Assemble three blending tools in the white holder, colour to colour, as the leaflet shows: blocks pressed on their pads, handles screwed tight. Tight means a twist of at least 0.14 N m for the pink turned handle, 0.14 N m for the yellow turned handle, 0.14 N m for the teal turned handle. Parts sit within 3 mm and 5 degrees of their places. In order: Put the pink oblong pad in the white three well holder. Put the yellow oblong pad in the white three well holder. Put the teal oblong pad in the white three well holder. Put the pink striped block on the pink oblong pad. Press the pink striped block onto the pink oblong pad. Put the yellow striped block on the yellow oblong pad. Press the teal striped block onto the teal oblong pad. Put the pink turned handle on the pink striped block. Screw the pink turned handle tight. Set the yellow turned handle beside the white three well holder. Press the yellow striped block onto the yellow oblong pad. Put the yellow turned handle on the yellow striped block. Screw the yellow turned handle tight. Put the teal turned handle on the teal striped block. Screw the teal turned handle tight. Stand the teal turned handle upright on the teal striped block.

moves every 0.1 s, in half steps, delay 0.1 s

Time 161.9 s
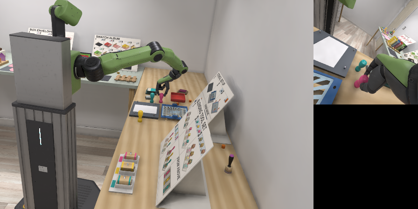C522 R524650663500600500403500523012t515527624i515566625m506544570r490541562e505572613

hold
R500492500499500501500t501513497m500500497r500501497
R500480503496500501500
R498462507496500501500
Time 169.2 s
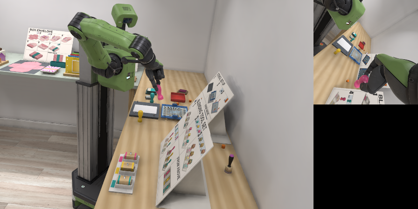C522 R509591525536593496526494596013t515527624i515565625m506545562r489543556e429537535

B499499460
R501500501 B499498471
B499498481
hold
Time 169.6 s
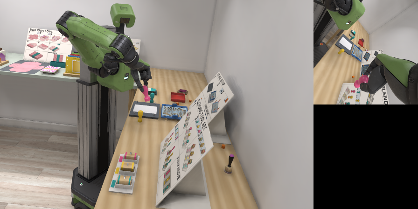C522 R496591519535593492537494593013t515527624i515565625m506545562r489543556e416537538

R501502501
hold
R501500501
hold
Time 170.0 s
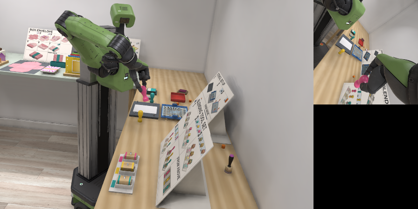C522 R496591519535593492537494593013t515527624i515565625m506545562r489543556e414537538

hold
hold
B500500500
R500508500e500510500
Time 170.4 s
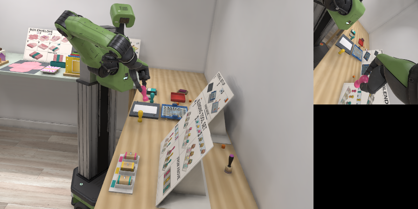C522 R495591519535593492537494593013t515527624i515565625m506545562r489543556e414537538

R500524500e500526500
R500540500e500540500
R500548500e500546500
R500544500e499546501
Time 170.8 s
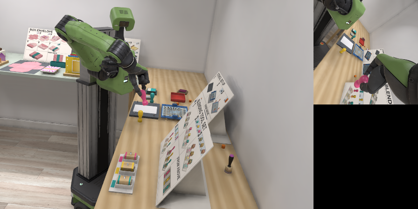C522 R495599519535593492537494593013t515527624i515565625m506545562r489543556e414544538

R499532501e499536501
R499514501
hold
hold
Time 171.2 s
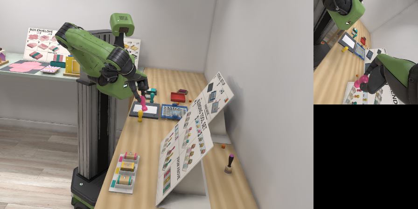C522 R495603519535593492537494593013t515527624i515565625m506545562r489543556e414548538

hold
hold
R502512484501504504500
R503526466505508509500
R503546442510516516500
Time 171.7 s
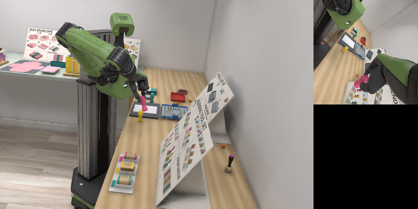C522 R495604518534594492538494592013t515527624i515565625m506545562r489543556e415548538

R500562425512520521500
R496572421511524526500
R492574425509524527500
R484572429509524527500
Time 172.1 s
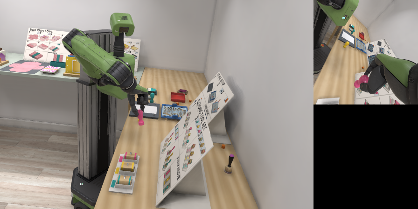C522 R494616504520598496551493586013t515527624i515565625m506545562r489543556e425554531

R480568436507520524500
R487562454504514518500
R493554473
R499542490
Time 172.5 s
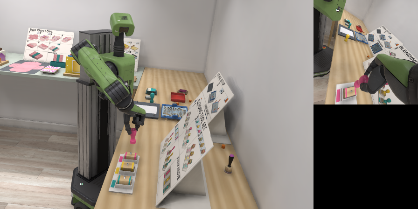C522 R490632491502600501564498577013t515527624i515565625m506545562r489543556e435564523

R501530499497498500500
R503518500
hold
hold
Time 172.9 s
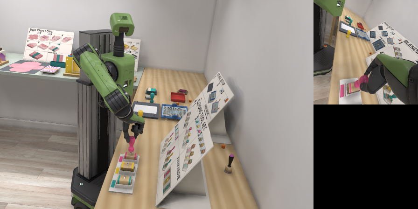C522 R490637490501600499563500578013t515527624i515565625m506545562r489543556e436565522

hold
R499500501
R497502500
R497502500500498500500
hold
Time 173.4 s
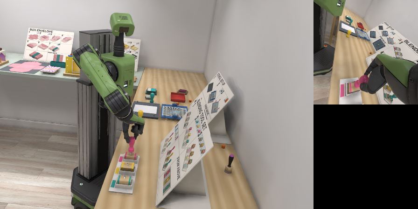C522 R490638490502600500563499578013t515527624i515565625m506545562r489543556e436565522

R499500501500500500500
hold
R500500500
R501502499
R501504499499500501500
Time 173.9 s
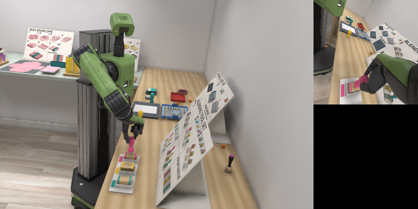C522 R489638490502600500563499578013t515527624i515565625m506545562r489543556e436566522

R501504499
R501504499
R503504500500502500500
R501506501
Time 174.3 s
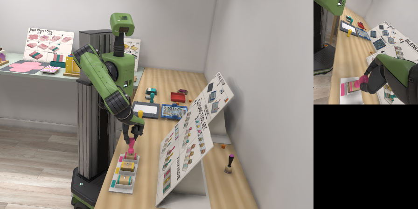C522 R490639490501600499563500578013t515527624i515565625m506545562r489543556e436566522

R501506501500502500500
R500506500
R500506500
R500506500
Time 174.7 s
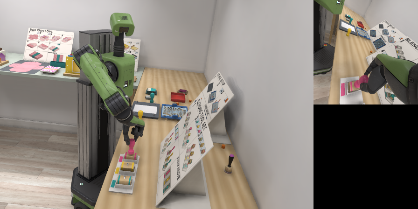C522 R490640490501600499564500577013t515527624i515565625m506545562r489543556e436566522

hold
hold
Rt501510498i502490497
R501502501500502500500t500503499i500497499
R500502500500504500500t500499500i500501500
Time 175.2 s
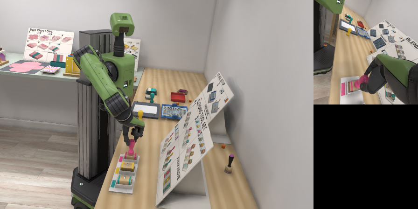C522 R490641490501600499564500577013t515527624i515566625m506545562r489543556e436566522

R500502500501506501500t500498500i500502500
R499502499501506501500t500497500i500503500
R499502501503506500500t500497500i500503500
R499500501
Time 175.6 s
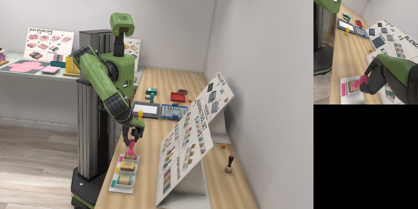C522 R490641490500600500567500574018t515524624i515569625m506545562r489543556e435567522

Ri500503500m500499504r500499503
Rm500498507r500499505
Rm500499509r500499505
Rr501499505
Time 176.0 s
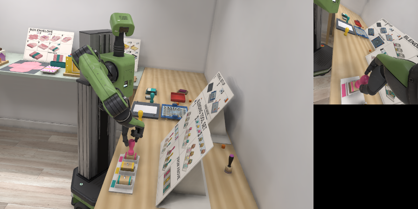C522 R490641490500600501568499574020t514522624i515572625m506543569r489542560e435567522

Rm500501505r501499505
Rm500500502r500499504
Rm500500502r500499503
hold
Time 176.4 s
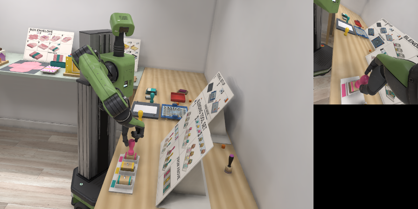C522 R490641490500600500568499574020t514522624i515572625m507543573r490541565e435567522

hold
Rt500504500i500496500
hold
Ri500496500
Rt500503500i500496500
Rt500503500i500496500
Rt500499500i500495500
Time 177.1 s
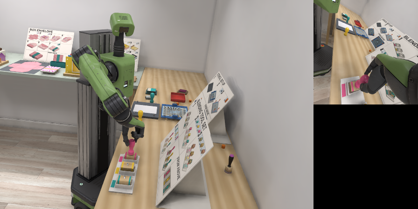C522 R490641490500600500568499574014t515526624i515568625m507543574r490540566e435567522

Rt501502499i501497499
Rt501507498i501493498m500500498r500500498
R501500499t501513497i501491497m500500497r500500497
Rt501512498
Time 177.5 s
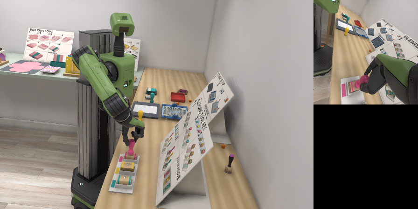C522 R490641490500600500568499574013t515526624i515566625m507543573r490540565e435567522

Ri501491498m500500497r500500497
Rm500500497r500500497
Rm500500497
Ri502489497m500500497r500500497
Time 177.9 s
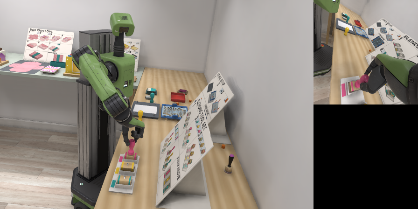C522 R490641490500600500568500574012t515528624i515567625m507543568r490540561e435567522

hold
Rm500500497r500501497
hold
Ri501490497m500500497r500501498
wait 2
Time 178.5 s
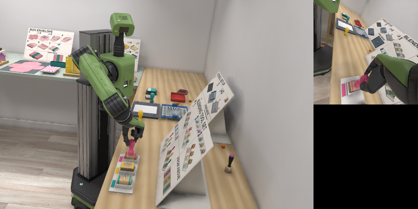C522 R490641490500600500568500574012t515528624i515566625m507544564r490542557e435567522

Rt501506499i501494499m500500502r500500502
Rt500496500i500504500m500500503r500499503
Rt498495500i502505500m500500504r500499503
Rt492497500i507503500m500500503r500499502
Rt486502500i513498500m500500503r500500502
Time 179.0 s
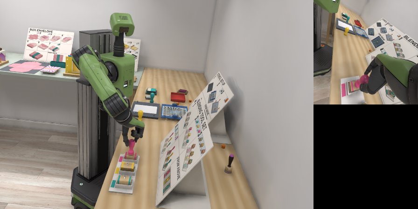C522 R490641490500600500568500574018t514524624i516570625m507543567r490541559e435567522

Rt484507500i515493500r500500502
Rt489509500i510491500m500500502
Rt498510500i502491499r500500501
Rt507512499i495489498r500500501
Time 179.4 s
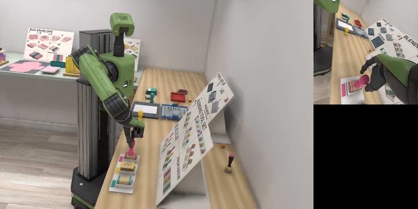C522 R490641490500600500568500574006t497532625i532562625m507543570r490541562e435567522

Rt511513499i493488497m500500501
Rt511507500i494491498r500500501
Rt511506499m500500501
Rt512507499i494492497
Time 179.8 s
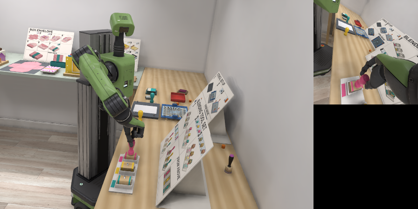C522 R490641490500600500568500574003t501534625i529560626m507543571r490541563e435567522

Rt512508498i493492496
Rt512509497i492492495r500500501
Rt513510497i493491496
Rt513511496i494490496m500500501
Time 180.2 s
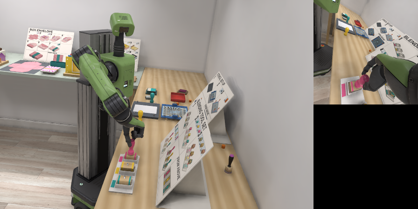C522 R490641490500600500568500574010t508529625i522564625m507543571r490541563e435567522

Ri495489497
Rt510514496
Rt504500499i497502500
Rt502496500i498504500
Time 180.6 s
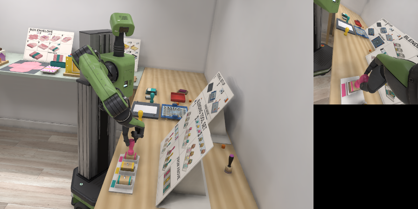C522 R490641490500600500568500574012t516528625i516566625m507543572r490541564e435567522

Rt500496500i499505500
Rt495497500i504503500
Rt488501500i511499500
Rt483506500i516494500
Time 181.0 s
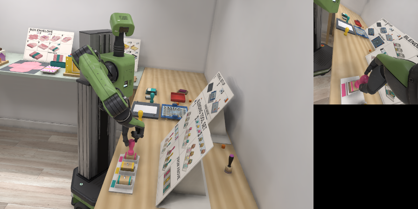C522 R490641490500600500568500574018t512524625i519570625m507543572r490541564e435567522

Rt484508500i514492500
Rt493509499i506491499
Rt503511499i498490498
Rt510513499i493487497
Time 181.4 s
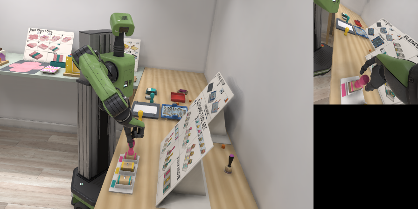C522 R490641490500600500568500574003t499534624i531560625m507543572r490541564e435567522

Rt512508500i494491498
hold
Rt511507499i494492497
Rt511507498i493492496
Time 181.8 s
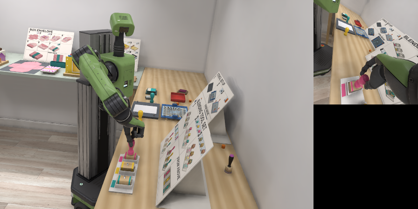C522 R490641490500600500568500574003t502533625i529560626m507543572r490541564e435567522

Rt512508497i492492496
Rt513509497i492491496
Rt513511496i493491496
Rt512512496i494490496
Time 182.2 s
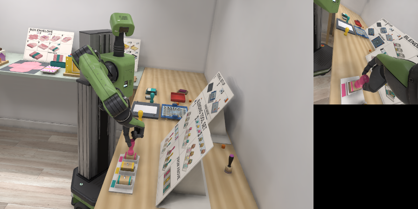C522 R490641490500600500568500574011t509528625i520564625m507543572r490541564e435567522

Rt511514496
Rt505500500i497501500
Rt503497500i499503500
Rt501496500i499505500
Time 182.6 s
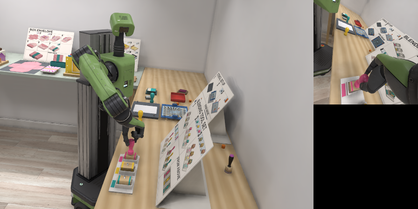C522 R490641490500600500568500574013t516527625i515567625m507543572r490541564e435567522

Rt498497500i502503500
Rt491499500i508501500
Rt484504500i514496500
Rt483508500i516493500
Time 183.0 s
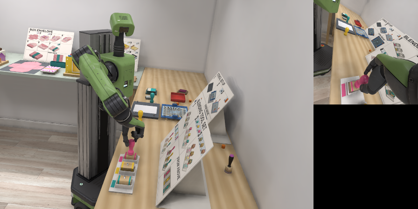C522 R490641490500600500568500574018t511524625i520570625m507543572r490541564e435567522

Rt489509500i510492500
Rt499511499i501490499
Rt508513498i494488497
Rt511513498i493487496
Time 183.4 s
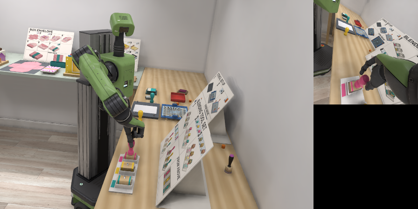C522 R490641490500600500568500574002t499534625i531560625m507543572r490541564e435567522

Rt511507499i494491497
Rt511506500
Rt512506499i493492497
Rt512507498i492492496
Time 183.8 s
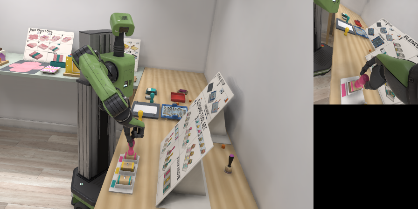C522 R490641490500600500568500574003t502534624i529560625m507543572r490541564e435567522

Rt513508497i492492496
Rt514510497i493491496
Rt513512496i494490496
Rt511513496i495489497
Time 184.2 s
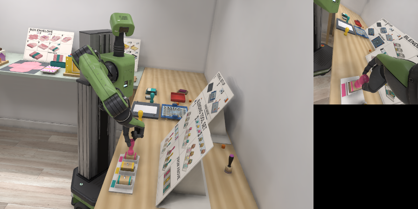C522 R490641490500600500568500574011t510528625i521565625m507543572r490541564e435567522

Rt509514496
Rt503499499i497502500
Rt501495500i499504500
Rt499495500i500505500
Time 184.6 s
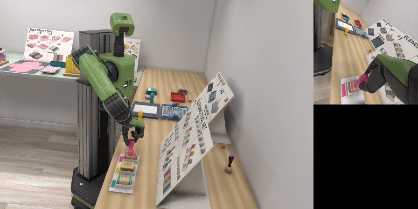C522 R490641490500600500568500574015t517526624i515568625m507543572r490541564e435567522

Rt494497500i506503500
Rt486502500i512498500
Rt483507500i516493500
Rt486509500i512491500
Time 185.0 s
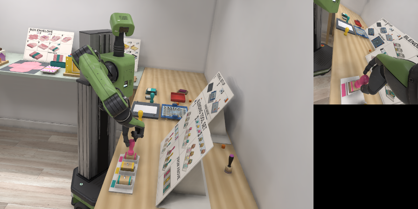C522 R490641490500600500568500574017t507524624i524569625m507543572r490541564e435567522

Rt496510500i505491499
Rt505512499i497489498
Rt510513499i493488497
Rt511508499
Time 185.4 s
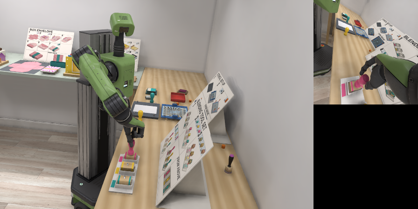C522 R490641490500600500568500574001t500535624i531559625m507543572r490541564e435567522

Ri494491497
Rt511506499i493492497
Rt512507498i493492496
Rt512508498i492492496
